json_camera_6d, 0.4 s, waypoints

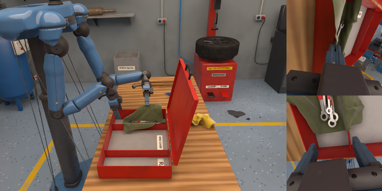R -153 107 1379, 22 80 56, -2 58 -82, 80. L 26 60 1480, 3 93 -37, -5 -37 -93, 2. Base. Camera 834, -4 -89 -45
{"right": {"position": [-0.153, 0.107, 1.379], "rotation": [0.975, -0.170, -0.143, -0.019, 0.578, -0.816], "gripper": 0.080}, "left": {"position": [0.026, 0.060, 1.480], "rotation": [0.998, -0.049, -0.037, -0.052, -0.372, -0.927], "gripper": 0.002}, "base": [0.000, 0.000, 0.000]}

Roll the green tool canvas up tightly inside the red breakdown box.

{"right": {"position": [-0.153, 0.107, 1.379], "rotation": [0.975, -0.169, -0.143, -0.019, 0.577, -0.816], "gripper": 0.080}, "left": {"position": [0.029, 0.064, 1.492], "rotation": [0.999, -0.023, -0.043, -0.049, -0.473, -0.880], "gripper": 0.001}, "base": [0.000, 0.000, 0.000]}
